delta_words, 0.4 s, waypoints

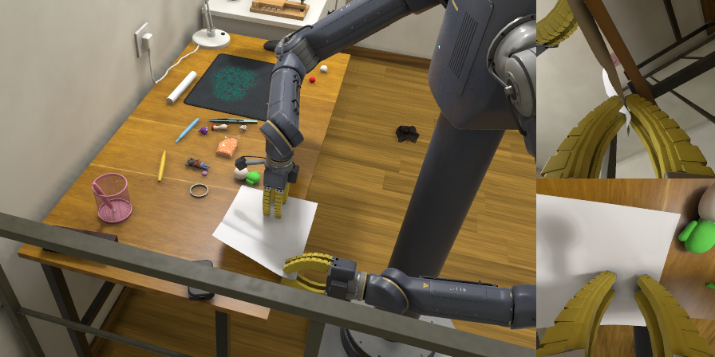R 68 947 921, 0 100 0, 26 0 97, 32. L 85 924 702, -96 7 26, -5 91 -42, 0. Camera 953, 4 68 74, 100 -5 0

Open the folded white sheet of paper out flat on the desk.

R right 1 down 4 away 2 tipaway 0 close 2 L left 2 down 26 near 7 tipaway 21 ccw 2 tipright 7
